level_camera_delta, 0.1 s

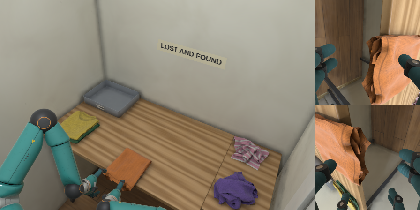R -147 1059 641, 7 69 72, -37 69 -63, 90, tips 0 -55 145, 12 53 147, -12 53 146. L -243 1057 700, 24 72 65, 37 -68 63, 90, tips 0 54 145, 12 -53 146, -12 -53 147. Base. Camera 1885, 2 63 78, 100 -4 0

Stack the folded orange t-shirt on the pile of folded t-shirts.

R511510512511499496501t500501500m500499501 L510509512511498496499i500501500m500500500 B500500500
